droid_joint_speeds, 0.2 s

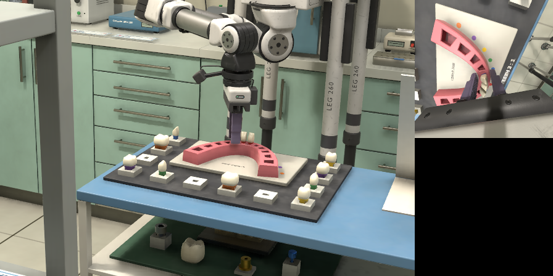R joints 44 106 -88 112 -74 86 125, 678 107 62, 0 0 -100, -84 -54 0, 29. Torso joints 580. Camera 2031 738 554, -84 -44 -32, -47 88 3

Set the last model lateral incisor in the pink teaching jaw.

[0.00, 0.00, 0.00, 0.00, 0.00, 0.00, 0.00, 0.78, 0.000]
